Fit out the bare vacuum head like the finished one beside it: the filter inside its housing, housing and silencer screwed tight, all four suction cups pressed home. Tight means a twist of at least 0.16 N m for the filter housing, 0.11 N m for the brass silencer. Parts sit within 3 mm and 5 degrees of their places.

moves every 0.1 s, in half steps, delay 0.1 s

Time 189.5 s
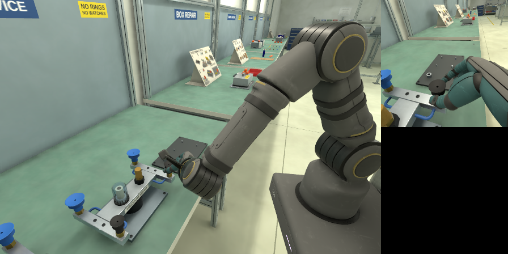C529 R484599361432564536545498589017t513518605i513560606m505536561e557515337

Rm500500501
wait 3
R515490495t499496500i500504500
R529478487t499494500i500506500
R542462482
R547448482
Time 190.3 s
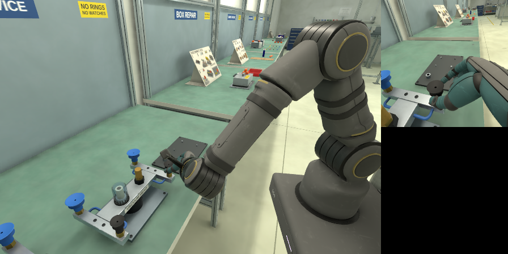C529 R486598360432564536545498589021t513516605i513563606m505536562e559514337

R552428484
R556412489
R559402490
R556404493
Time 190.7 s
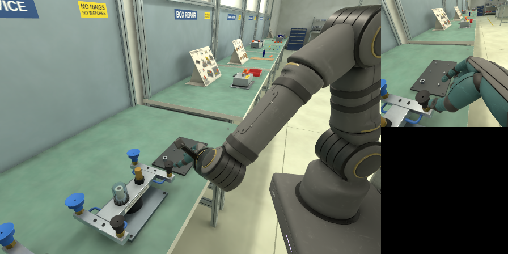C529 R494587357431564535545498589026t512513605i513566606m505536562e570508338

R546420495
R533438496
R519464498
hold
